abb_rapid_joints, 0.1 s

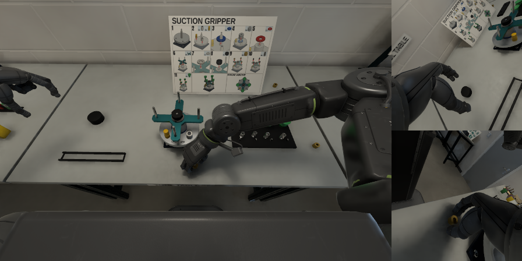R joints 89 33 -110 126 99 -42 -38, 288 2 17, 0 0 -100, -50 87 0, 33, tips 12 16 104, 20 62 106, 5 62 105, -8 34 56, -18 33 50. L joints 125 103 -99 121 100 -79 -4, 381 400 222, 0 0 -100, -91 42 0, 64, tips 12 -1 105, 20 -78 105, 5 -78 105, -9 -34 56, -18 -33 50. Torso joints 687. Base. Head 0 57. Camera 122 2 493, 54 0 -84, 0 -100 0
T_ROB_R: MoveAbsJ [88.6,33.4,-110.0,126.1,99.0,-42.0,-37.7], vmax, fine, tool0;
T_ROB_R: g_MoveTo 33.4;
T_ROB_R: Set_thumb [12.4,16.1,104.1];
T_ROB_R: Set_index [19.8,62.5,105.5];
T_ROB_R: Set_middle [5.3,61.9,105.4];
T_ROB_R: Set_ring [-8.1,33.9,55.9];
T_ROB_R: Set_little [-18.0,32.7,49.9];
T_ROB_L: MoveAbsJ [125.0,102.5,-98.9,120.9,99.8,-78.5,-4.0], vmax, fine, tool0;
T_ROB_L: g_MoveTo 64.1;
T_ROB_L: Set_thumb [12.4,-1.2,104.6];
T_ROB_L: Set_index [19.5,-77.9,105.3];
T_ROB_L: Set_middle [4.9,-77.8,105.4];
T_ROB_L: Set_ring [-8.6,-34.1,55.5];
T_ROB_L: Set_little [-18.0,-32.6,49.9];
Set_torso [686.7];
Set_base [0.0,0.0,0.0];
Set_head [0.1,57.2];

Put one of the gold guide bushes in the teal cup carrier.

T_ROB_R: MoveAbsJ [88.4,33.2,-110.5,126.2,97.8,-41.6,-37.2], vmax, fine, tool0;
T_ROB_R: g_MoveTo 33.5;
T_ROB_R: Set_thumb [12.3,16.0,104.1];
T_ROB_R: Set_index [19.8,62.5,104.8];
T_ROB_R: Set_middle [5.2,62.2,104.7];
T_ROB_R: Set_ring [-8.1,34.0,55.9];
T_ROB_R: Set_little [-17.9,32.7,49.7];
T_ROB_L: g_MoveTo 64.6;
T_ROB_L: Set_thumb [12.4,-0.8,104.6];
T_ROB_L: Set_index [19.5,-78.3,105.3];
T_ROB_L: Set_middle [4.9,-77.6,105.4];
T_ROB_L: Set_ring [-8.6,-34.1,55.6];
T_ROB_L: Set_little [-17.8,-32.5,49.9];
Set_base [0.0,-0.1,0.0];
